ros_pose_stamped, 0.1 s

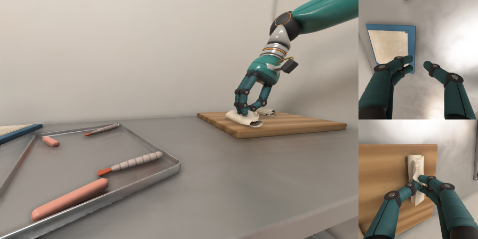R 498 -325 904, 4 41 -91, 8 91 41, 0, tips 0 -4 146, 12 8 148, -12 6 147. L 507 311 935, 21 0 -98, -98 1 -21, 21, tips 0 20 145, 12 -19 147, -12 -18 147. Base. Head -18 12. Camera 184 -29 960, 93 -30 -21, -31 -95 0
right_pose: {position: {x: 0.4975, y: -0.3250, z: 0.9044}, orientation: {x: 0.041, y: 0.977, z: 0.210, w: 0.010}}
right_gripper: {position: 0.0000}
right_thumb: {thumb_x: 0.0000, thumb_y: -0.0042, thumb_z: 0.1464}
right_index: {index_x: 0.0115, index_y: 0.0082, index_z: 0.1477}
right_middle: {middle_x: -0.0115, middle_y: 0.0061, middle_z: 0.1471}
left_pose: {position: {x: 0.5066, y: 0.3114, z: 0.9347}, orientation: {x: -0.698, y: 0.708, z: -0.075, w: 0.073}}
left_gripper: {position: 0.0208}
left_thumb: {thumb_x: 0.0000, thumb_y: 0.0195, thumb_z: 0.1454}
left_index: {index_x: 0.0115, index_y: -0.0186, index_z: 0.1469}
left_middle: {middle_x: -0.0115, middle_y: -0.0183, middle_z: 0.1469}
base: {forward: 0.0000, left: 0.0000, turn_left: 0.000}
head: {pan: -0.313, tilt: 0.209}

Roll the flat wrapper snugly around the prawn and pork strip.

right_pose: {position: {x: 0.4976, y: -0.3266, z: 0.9042}, orientation: {x: 0.040, y: 0.975, z: 0.219, w: 0.009}}
right_thumb: {thumb_x: 0.0000, thumb_y: 0.0033, thumb_z: 0.1432}
right_index: {index_x: 0.0115, index_y: 0.0007, index_z: 0.1449}
right_middle: {middle_x: -0.0115, middle_y: 0.0008, middle_z: 0.1451}
left_pose: {position: {x: 0.5067, y: 0.3113, z: 0.9347}, orientation: {x: -0.698, y: 0.708, z: -0.075, w: 0.073}}
left_gripper: {position: 0.0209}
left_thumb: {thumb_x: 0.0000, thumb_y: 0.0192, thumb_z: 0.1455}
left_index: {index_x: 0.0115, index_y: -0.0188, index_z: 0.1471}
left_middle: {middle_x: -0.0115, middle_y: -0.0184, middle_z: 0.1469}
base: {forward: 0.0001, left: -0.0001, turn_left: 0.000}
